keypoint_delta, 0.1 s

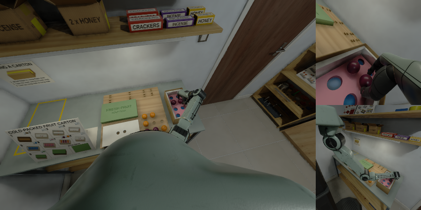R 214 807 572, -2 100 5, -47 -5 88, 28, tips 19 24 149, 19 88 150, 8 54 76, -13 52 68. Base. Head -12 57. Camera 890, 0 84 54, 100 0 0

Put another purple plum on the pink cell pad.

R500500500502500496498499504t500497500i500503500m500499501r500500500 B500500500 E499500
